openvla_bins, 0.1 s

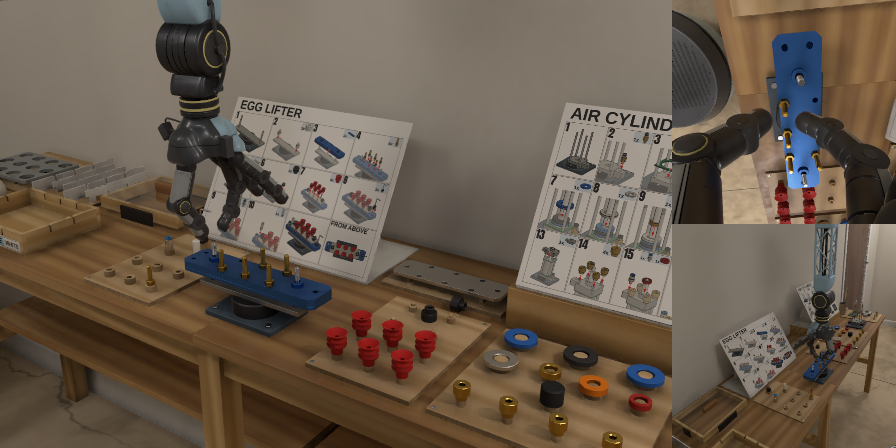R -199 -4 1234, 4 92 38, 69 -30 66, 21, tips 0 -23 175, 30 125 157, 0 21 178, -30 124 157. Base. Camera 1381, -1 -93 -36

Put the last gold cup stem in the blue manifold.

123 128 131 127 116 124 36 128 128 128 128 128 128 128 128 128 128 128 128 128 128 128
